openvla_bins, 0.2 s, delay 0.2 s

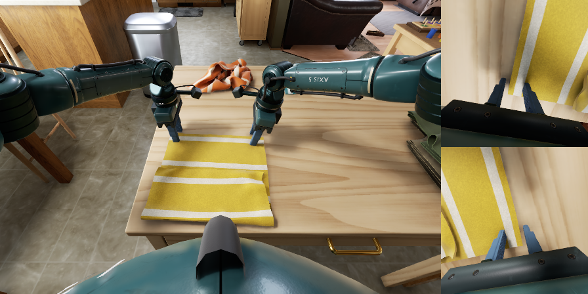R 103 -32 656, -17 65 74, 9 -74 67, 36. L -137 -44 667, 9 67 74, -7 74 -67, 36. Base. Head 0 48. Camera 1281, 0 -67 -74

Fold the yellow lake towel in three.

128 129 127 128 129 127 56 128 129 127 129 127 128 55 128 128 128 128 128
